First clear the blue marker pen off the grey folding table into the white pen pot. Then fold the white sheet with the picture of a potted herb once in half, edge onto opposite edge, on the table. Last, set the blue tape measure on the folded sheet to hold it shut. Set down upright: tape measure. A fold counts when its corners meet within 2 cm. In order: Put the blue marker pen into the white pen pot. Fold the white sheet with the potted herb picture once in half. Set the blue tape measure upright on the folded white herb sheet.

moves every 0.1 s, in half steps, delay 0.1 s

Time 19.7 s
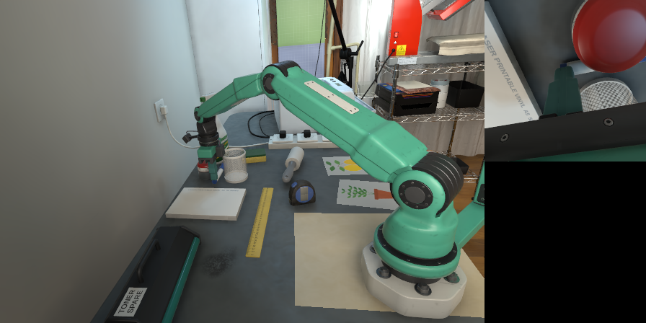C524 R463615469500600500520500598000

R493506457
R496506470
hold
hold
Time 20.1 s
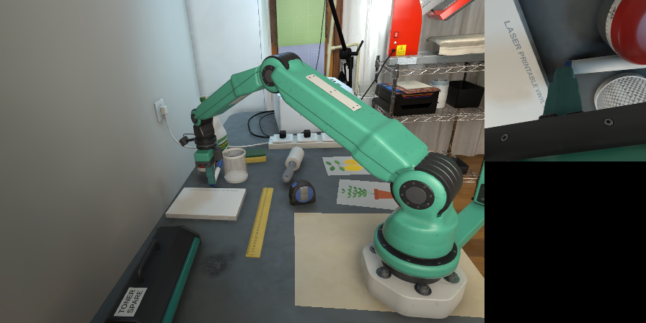C524 R462615463499600501520500598000

hold
hold
hold
R503508504
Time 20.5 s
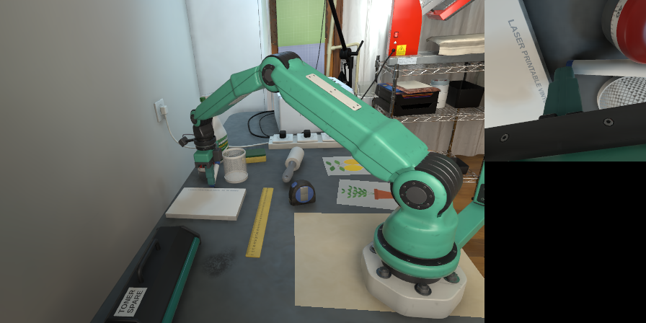C524 R462615462500600500520500598000

R502508505
R503508508
R504508506
R504508506
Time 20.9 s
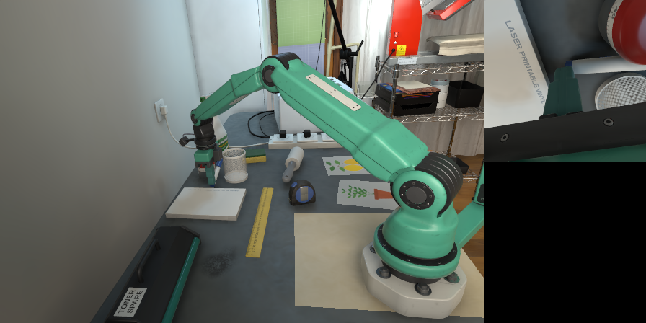C524 R462615463500600500520500598000

R502506505
R502504505
R502500505
R502496510
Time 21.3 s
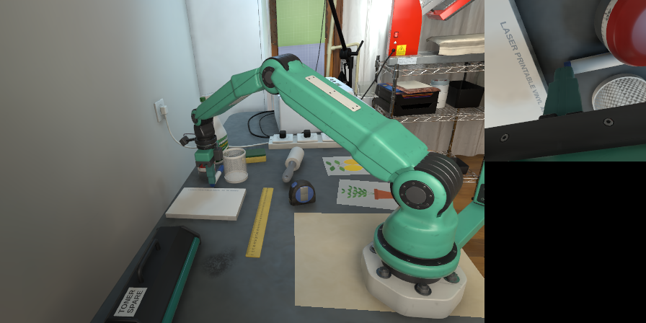C524 R462615464500600500520500598000

R502492519
R504492530
R505496537
R504500535
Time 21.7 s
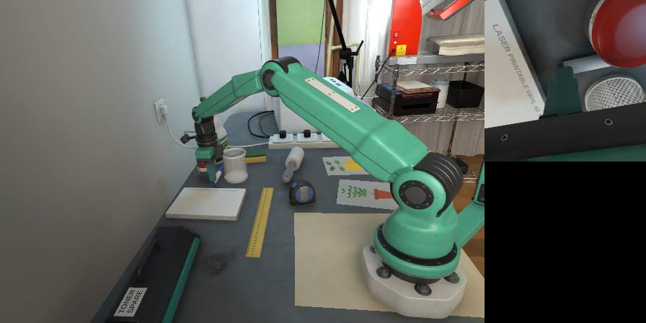C524 R463614468500600500520500598000

R503502528
R501502516
hold
R501502503
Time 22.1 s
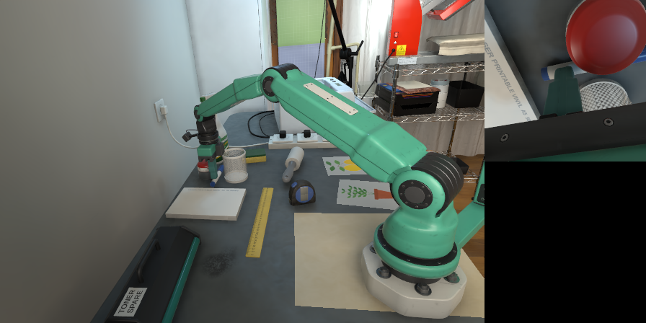C524 R463615472500600500520500598000

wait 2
R497502501
R497504501
R497506501
hold
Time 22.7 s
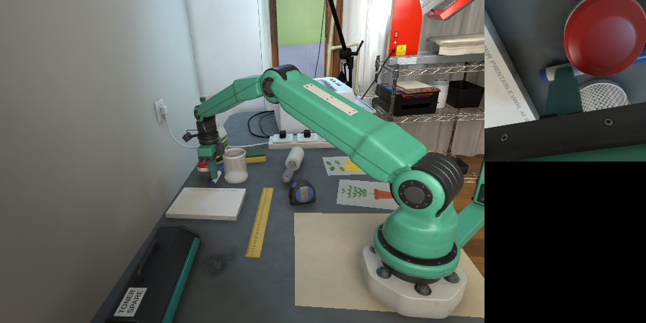C524 R463615472500600500520500598000

R499504497
R500504496
R499504488
R497504483
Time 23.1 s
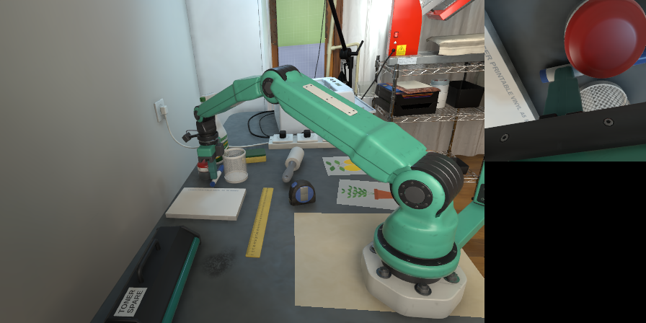C524 R463615472500600500520500598000

R495504478
R497504474
R495504473
R495504473
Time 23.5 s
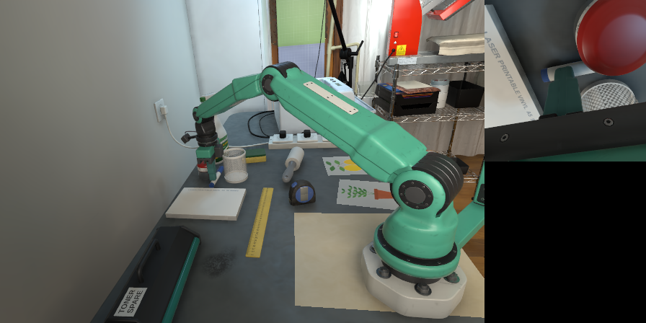C524 R462615469500600500520500598000

R496504480
R498504486
R499498493
R500490496500496500510
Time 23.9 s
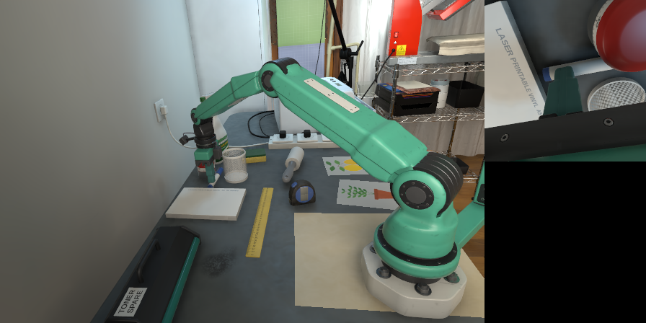C524 R462615466500600500520500598000

R500480496500486500508
R499470497500472500510
R499474497500462500500
R499480497500458500507
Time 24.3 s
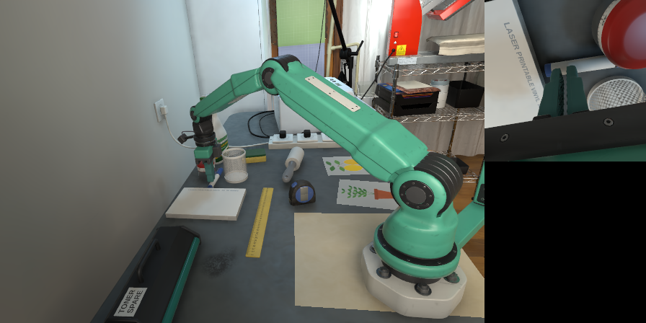C524 R462613465500600500513500599006

R499488497500456500500
R499492497500456500503
R501494498500456500500
R501494498500456500503
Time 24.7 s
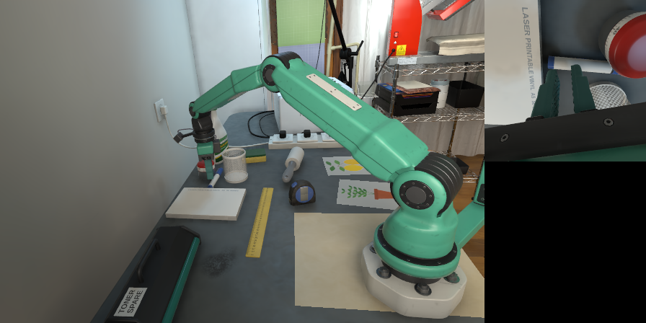C524 R461610465500600500486500599016

R499496497500456500500
R499496497500456500500
R499496497500456500500
R499496497500456500505
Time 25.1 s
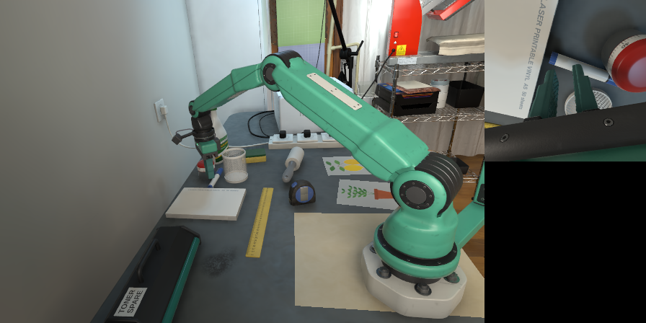C524 R461609464500600500461500592019

R499496497500456500500
R499496497500456500503
R501496498500458500500
R501496498500458500503
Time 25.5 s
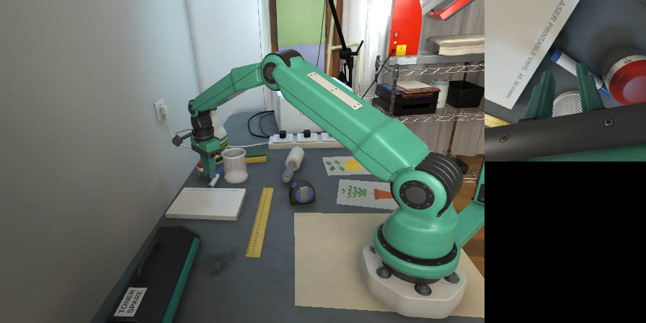C524 R461608464500600500437500578027

R498496499500456500500
R498496499500456500503
R499498497500456500500
R499498497500456500503
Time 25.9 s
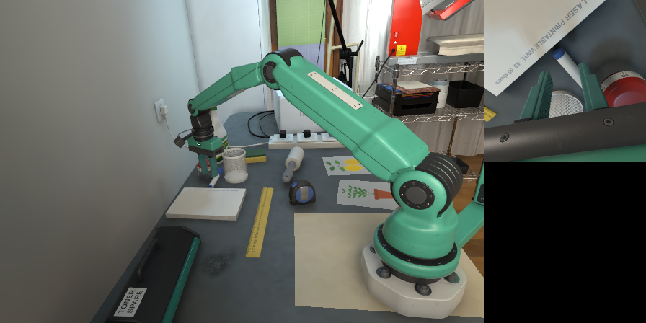C524 R461608464500600500419500559033

R499496497500456500500
R499496497500458500500
R501496498500460500500
R501498498500464500500
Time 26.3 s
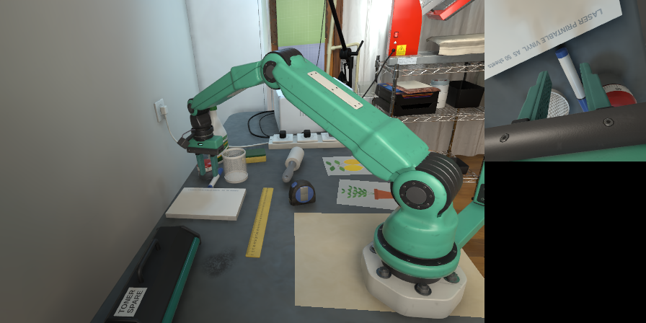C524 R461607463500600500406500535036

R500498500500476500500
R500500500500488500503
hold
hold
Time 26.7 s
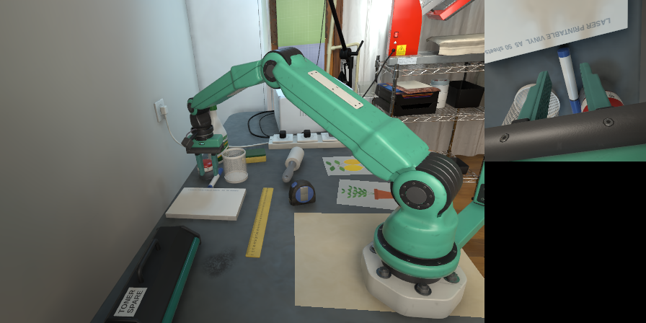C524 R461607463500600500402500519036

hold
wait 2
R498520499500504500500
R495540497
R495554497500504500500
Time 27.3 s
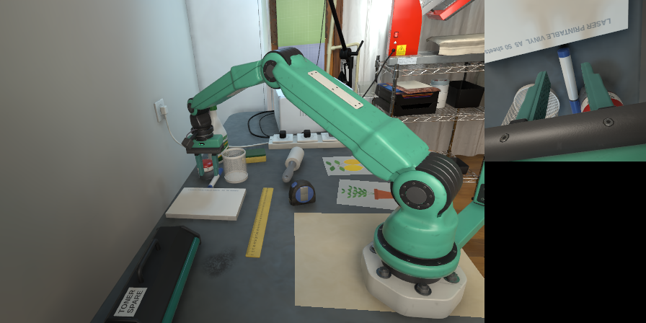C524 R461607463500600500402500520039

R496552498500504500500
R500544500
R500532500
R500520500
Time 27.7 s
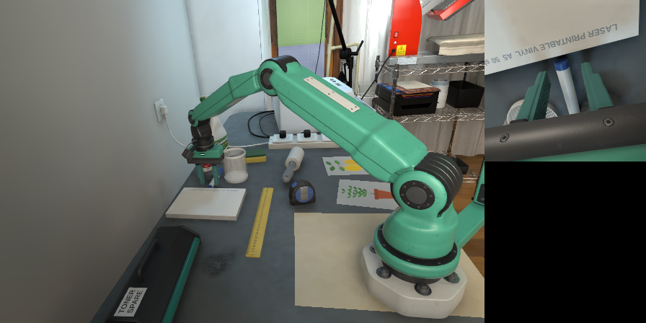C524 R460616463500600500402500522039

hold
hold
hold
R500500500500500500461
hold
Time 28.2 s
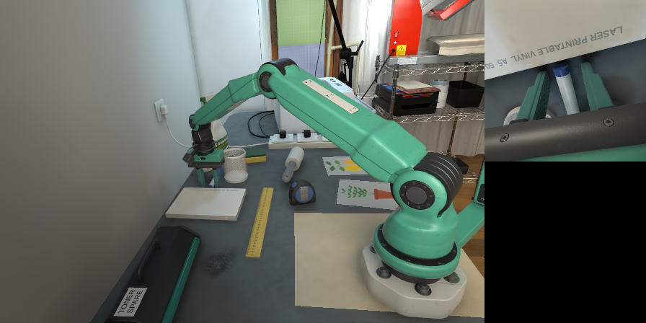C524 R460619463500600500402500522039

hold
hold
hold
hold
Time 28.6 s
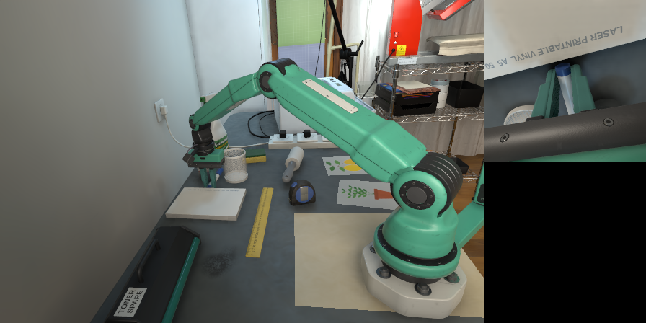C524 R460619463500600500403500522015

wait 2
R504470500
R507436499503500504500
R505398503509502509500
R503380504517504517500
R500380509518514522500
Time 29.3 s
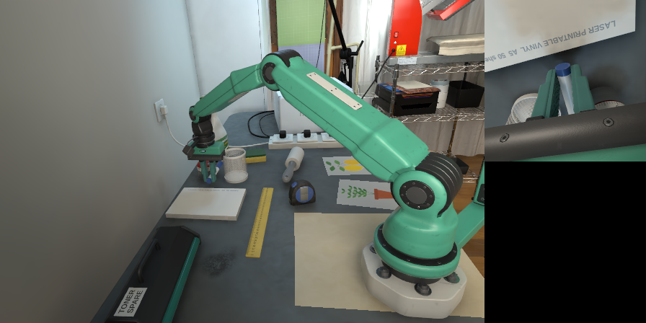C524 R461610463498600502403498522015

R501394512519524525500
R501414512517532525500
R503430512515536525500
R503442512512538526500
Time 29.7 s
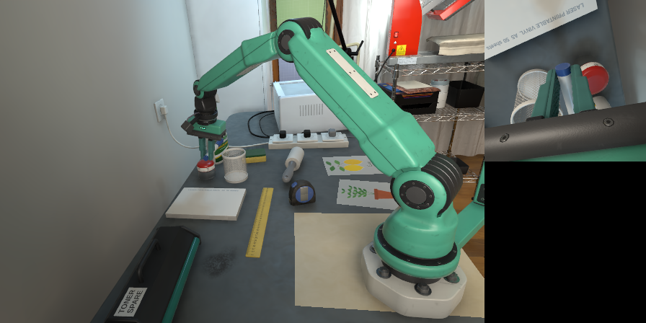C524 R461591464485598515407481533015

R504448515511538525500
R504454515508538526500
R505460513506538525500
R507466514505538527500
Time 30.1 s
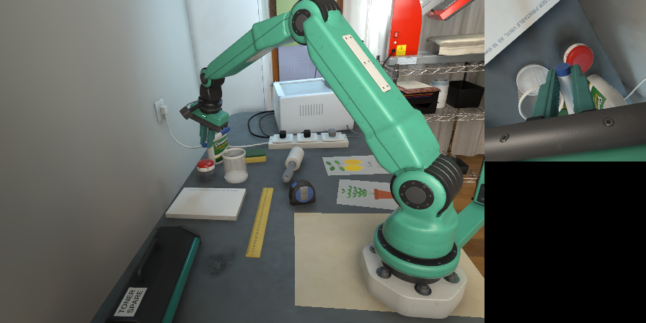C524 R462581467475593526421465551015

R508468515504538529500
R508470515504538529500
R508474515503536528500
R509476513502536529500
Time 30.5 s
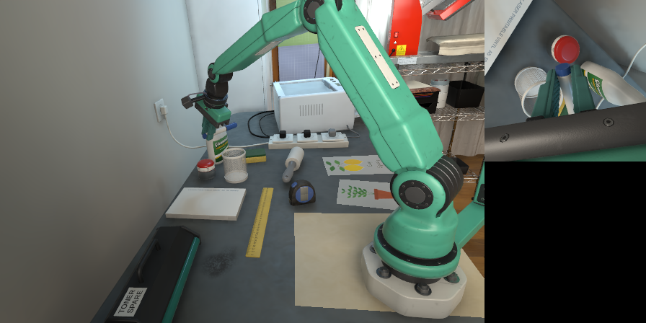C524 R463575469467587535442452566015

R509478513502536529500
R511480514501536531500
R510480516499534530500
R510480516498534532500
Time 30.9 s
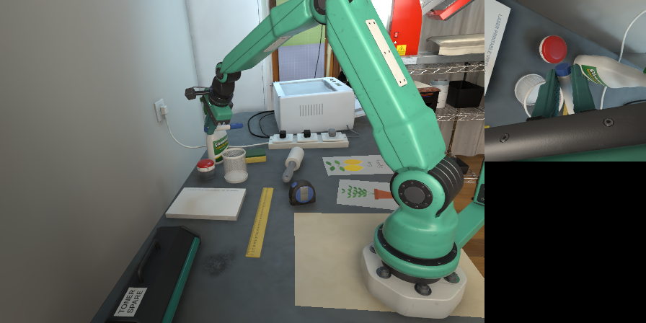C524 R465571471460580544467443575015

R511480514498534532500
R511482514497532534500
R511484514497532534500
R513484515497530536500
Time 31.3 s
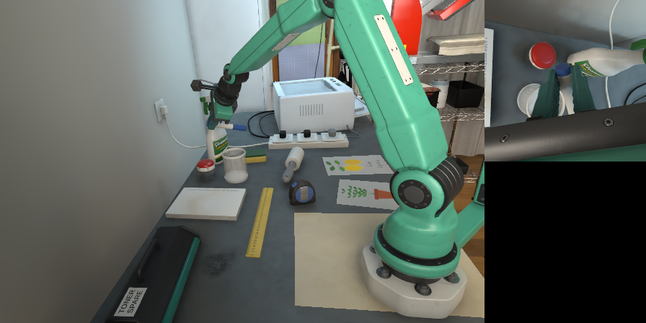C524 R467568474455572552495440580015

R513486515497530536500
R513486515497530536500
R513486515496528538500
R513486515496528538500
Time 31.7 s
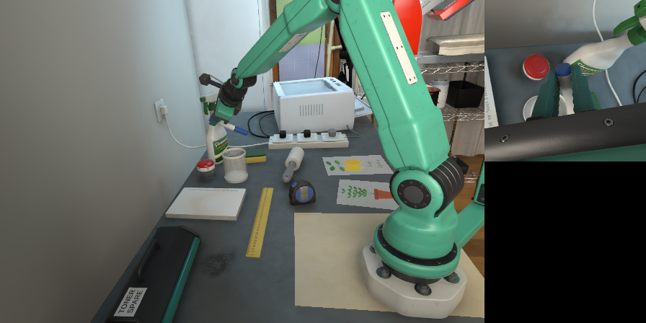C524 R469565477450563559523444579015

R513486515496526538500
R513486515495526540500
R514486513495524540500
R514486513495524540500
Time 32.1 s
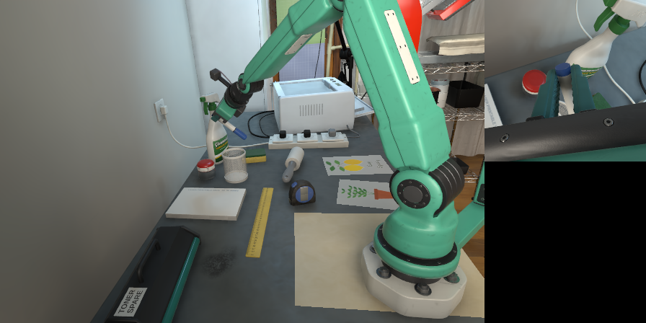C524 R471563479447553566548454575015

R514486513494522541500
R515486516494522541500
R516486514494520541500
R516486514494518541500
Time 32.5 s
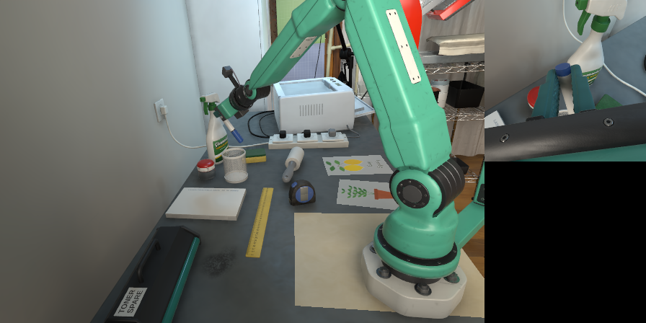C524 R473560481444541572567471568015

R514488513494518541500
R512488512494514537500
R509492509495510531500
R506494505498506519500
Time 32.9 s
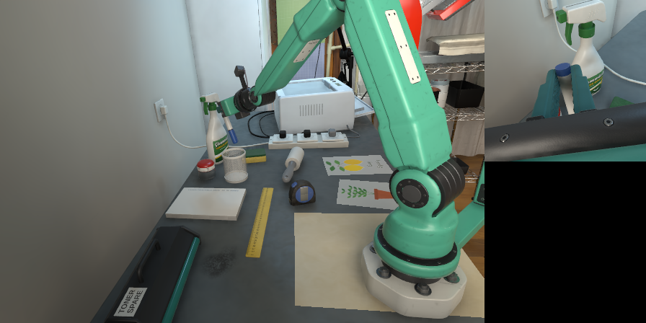C524 R476558484443530577579492561015

hold
hold
hold
R500528500
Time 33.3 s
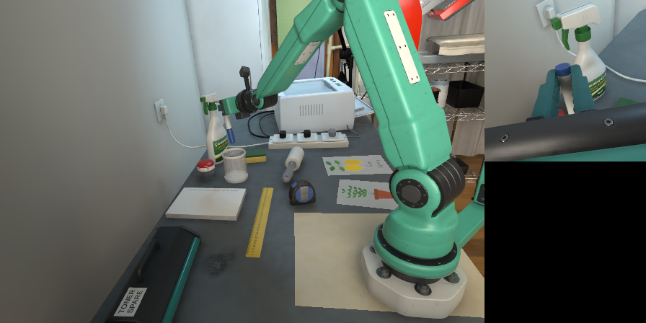C524 R477557484443526578581499559015

R500556500498500499500
R501582498
R502590496496500498500
R503592495495500497500
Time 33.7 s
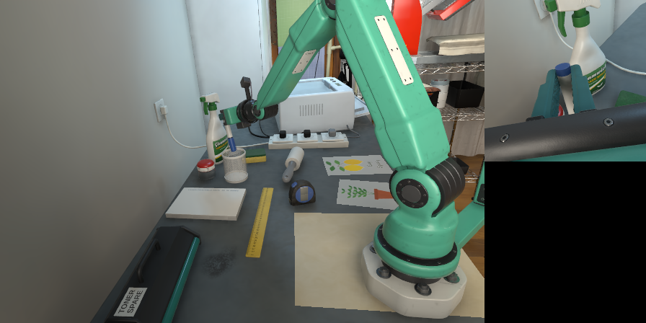C524 R477567484443527578581500559015

R503588495493500497500
R503584495492500494500
R502578496492500494500
R502562496494500495500
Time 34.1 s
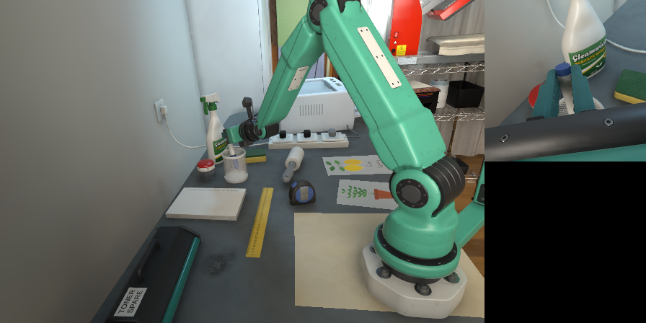C524 R477582484444532577581500559015

R502544496
R501526498
R501512498498500499529
hold
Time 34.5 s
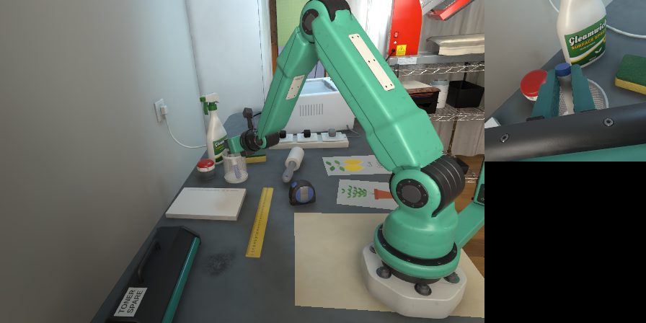C524 R477590483445534576581500559015

hold
hold
hold
hold
R512476484
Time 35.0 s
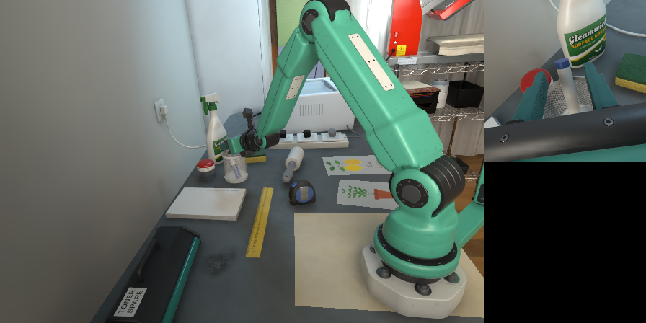C524 R477590483445535576581500559044

R527454466
R549440448494502499500
R565444440486506498500
R580466442476510495500
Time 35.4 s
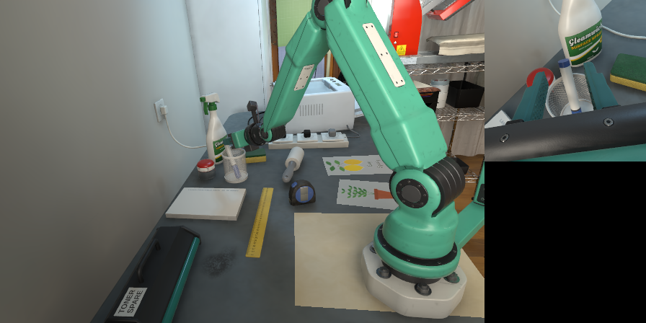C524 R483583477445536576581501558044

R587492450468516494503
R591512456461518493500
R589518460460520492504
R589520460460522492500
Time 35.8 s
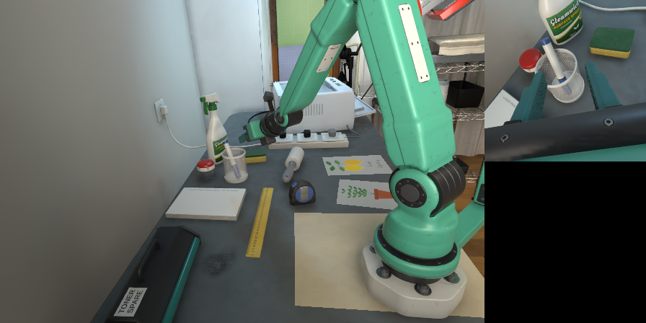C524 R497581468454552572586509550048

R589520460461524493500
R589520460462524491500
R589520460462524491500
R589518460462524491500
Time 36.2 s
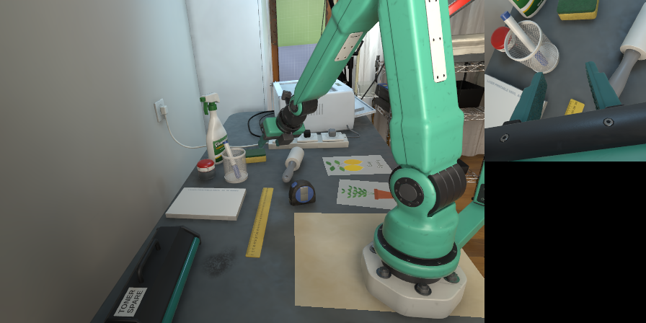C524 R513584460466570563593515535048

R589518460462526491504
R589518460464526492500
R589518460465526490505
R587518459465526490500
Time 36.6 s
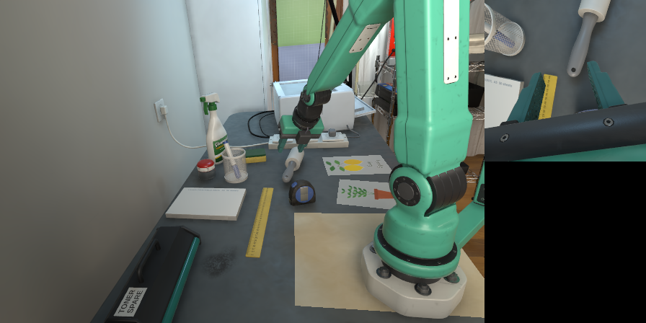C524 R528587453478584550597516516053

R587516459465528490500
R587516459464528492500
R588514457464528492503
R586514456466528493500
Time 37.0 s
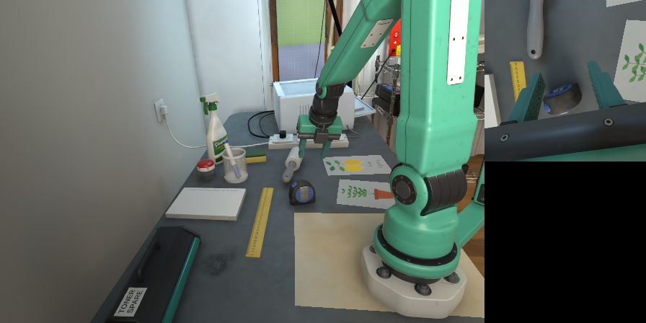C524 R543590446490594533599512497056

R586514456466528493500
R586514458466528493500
R583512459465526495500
R572510463469522496500
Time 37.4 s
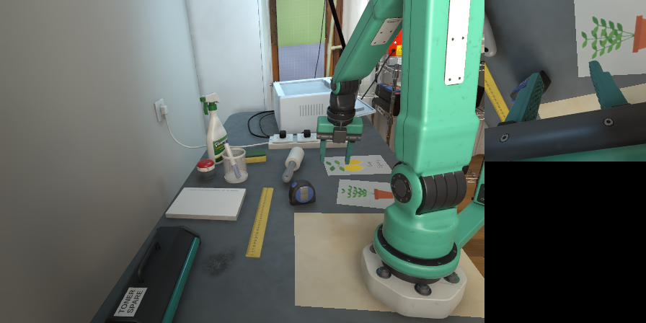C524 R557593438498599514597505478056

R556508469475518497500
R534506483
R517504492494506499500
hold
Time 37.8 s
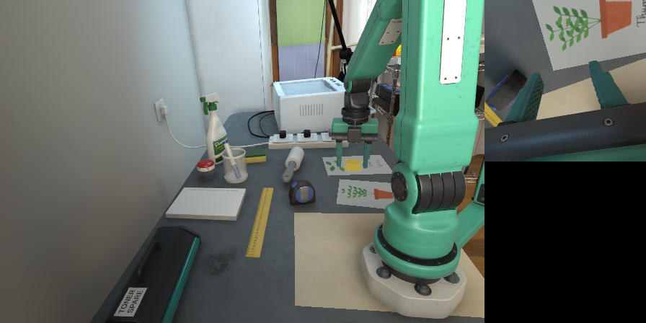C524 R566594433500600501595500468056

R500500500
hold
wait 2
R505526513
R510554527
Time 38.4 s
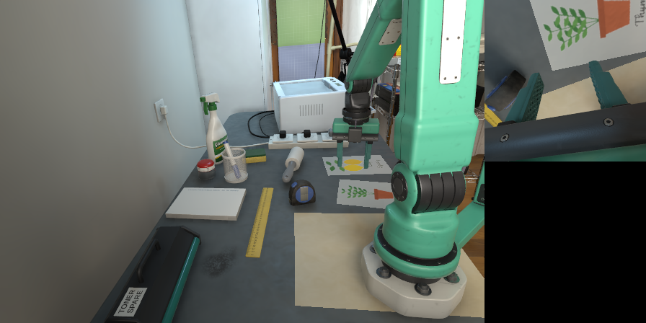C524 R567594433500600500595500468056

R515580538
R515590540
R512588532
R508578521
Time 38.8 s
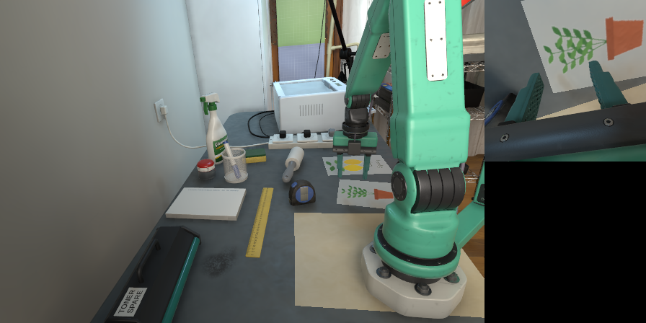C524 R569608439500600500595500468056

R504560511
R501542503
R500524500
hold
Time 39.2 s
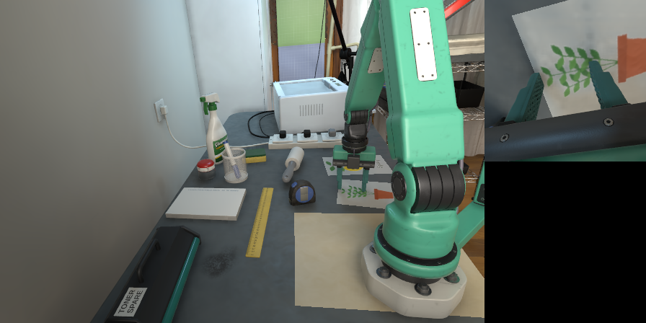C524 R570618441500600500595500468056

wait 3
R500502500
R500504500
R500508500
R500508500
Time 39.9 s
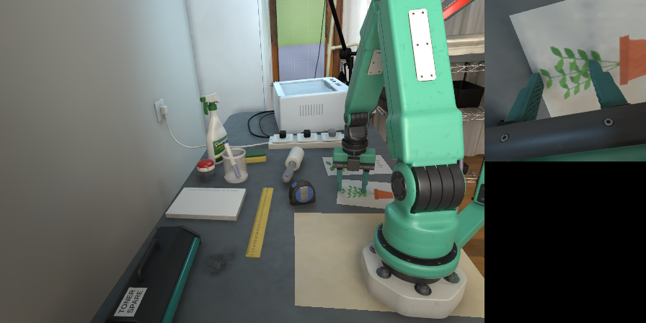C524 R570619441500600500595500468056

R500508500
hold
hold
R500508500500498500492
R500506500
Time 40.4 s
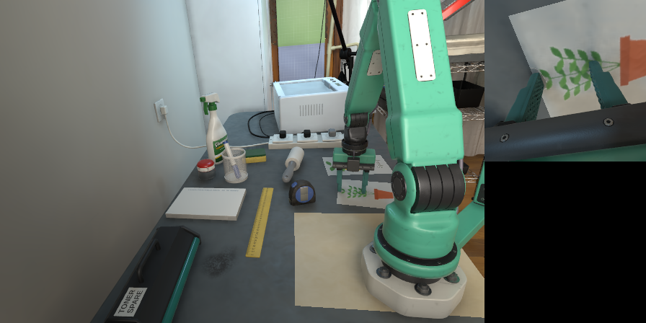C524 R570619441500600500595500468056

R500506500500498500490
R500504500500500500500
R500506500500500500490
R500506500500500500490
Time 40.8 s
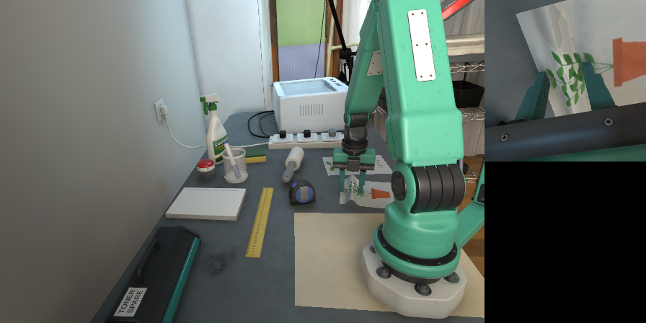C524 R570619441500600500595500468032

R500504500500500500493
hold
R499506497500500500491
hold
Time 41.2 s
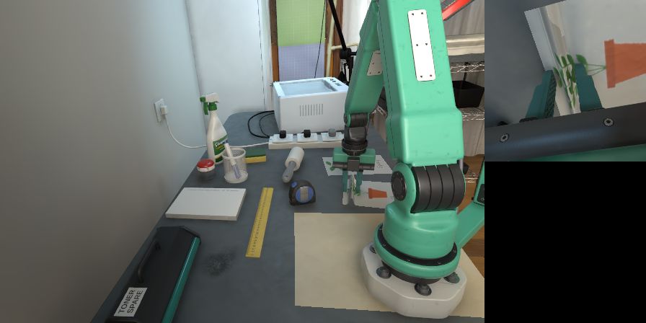C524 R570619441500600500595500468016

R499504497500500500493
hold
R500506500500500500495
hold
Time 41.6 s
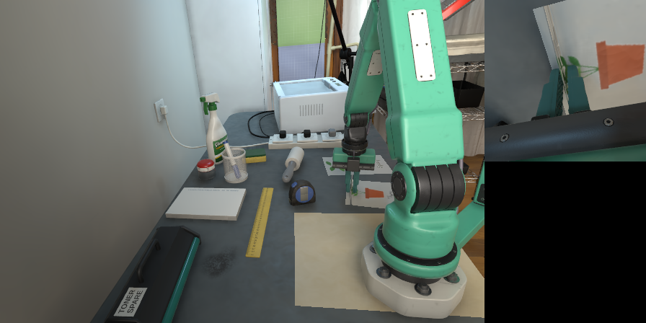C524 R570619441500600500595500468002

hold
hold
R500504500
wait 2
R505472498500506500500
R511436501500512500500
R516398503500518500500
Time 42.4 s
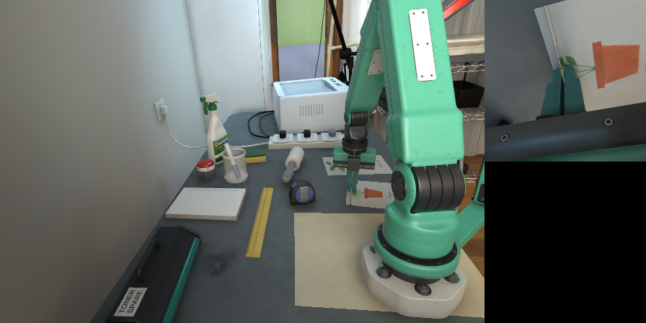C524 R570617441500600500594500467002

R518378508500524500500
R513376515502532501500
R505384522504538500500
R495404529506544501500
